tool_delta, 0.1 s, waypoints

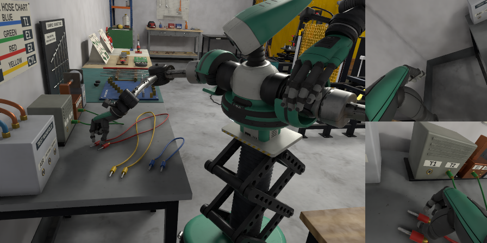R -319 500 984, -15 95 -25, -88 -2 47, 13, tips 15 27 124, 15 67 126, 7 44 74, -10 40 66, -21 39 60. L 269 158 555, 0 100 0, 81 0 58, 96, tips 15 12 123, 21 -106 124, 4 -106 125, -13 -107 122, -28 -104 102. Base. Camera 520, 2 38 93, 100 -5 0

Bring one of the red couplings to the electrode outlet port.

R500500501499500500499t500500500i500500500m500500500r500500500l500500499 L501500500 B500500500
